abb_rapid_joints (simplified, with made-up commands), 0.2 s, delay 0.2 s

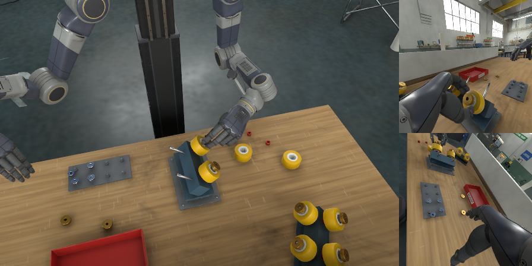R joints 69 44 -19 76 56 -113 -74, 389 -492 152, 0 1 -100, 71 70 0, 96, tips 15 -12 123, 21 106 124, 4 106 125, -13 107 122, -28 104 102. L joints 105 8 -100 103 72 -68 -31, 426 59 127, 0 -71 -70, -82 40 -41, 37, tips 15 -21 124, 24 -73 126, 6 -73 125, -10 -40 66, -22 -39 59. Torso joints 664. Base. Camera 1010 -122 870, -63 16 -76, 25 97 0
T_ROB_R: MoveAbsJ [69.4,43.8,-19.4,76.3,56.0,-113.5,-74.4], v10, fine, tool0;
T_ROB_R: g_MoveTo 96.0;
T_ROB_R: Set_thumb [15.0,-12.0,123.1];
T_ROB_R: Set_index [21.1,105.7,124.2];
T_ROB_R: Set_middle [4.0,106.2,125.3];
T_ROB_R: Set_ring [-12.5,106.7,121.6];
T_ROB_R: Set_little [-28.1,104.4,102.2];
T_ROB_L: MoveAbsJ [105.4,7.5,-100.1,103.0,72.5,-68.3,-31.2], v10, fine, tool0;
T_ROB_L: g_MoveTo 37.0;
T_ROB_L: Set_thumb [14.9,-20.8,123.9];
T_ROB_L: Set_index [23.6,-72.8,125.7];
T_ROB_L: Set_middle [6.2,-72.6,124.9];
T_ROB_L: Set_ring [-10.2,-40.0,65.9];
T_ROB_L: Set_little [-21.6,-39.4,59.4];
Set_torso [663.9];
Set_base [0.0,0.0,0.0];

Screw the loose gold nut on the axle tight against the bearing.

T_ROB_R: MoveAbsJ [69.4,43.8,-19.4,76.2,56.0,-113.4,-74.5], v10, fine, tool0;
T_ROB_L: MoveAbsJ [107.7,14.3,-112.4,111.8,54.2,-58.3,6.8], v300, fine, tool0;
T_ROB_L: g_MoveTo 37.2;
T_ROB_L: Set_thumb [15.0,-20.6,123.9];
T_ROB_L: Set_index [23.6,-72.9,125.2];
T_ROB_L: Set_middle [6.2,-72.9,124.9];
T_ROB_L: Set_ring [-10.2,-39.9,65.9];
T_ROB_L: Set_little [-21.5,-39.5,59.1];
Set_base [0.1,0.0,0.0];
